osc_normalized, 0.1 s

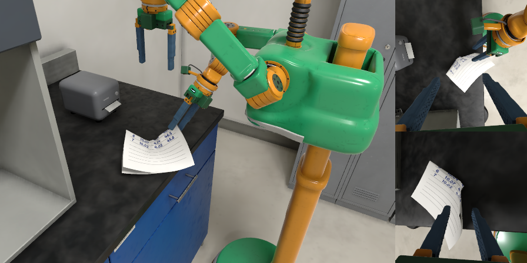R 324 132 76, 39 40 -83, -15 -86 -48, 40. L 380 149 278, 1 0 -100, -100 0 -1, 80. Camera -62 835 610, 34 -75 -57, -90 -44 4

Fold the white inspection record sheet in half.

[0.000, 0.000, 0.000, 0.000, 0.000, 0.000, 1.00, 0.000, 0.000, 0.000, 0.000, 0.000, 0.000, -1.00]
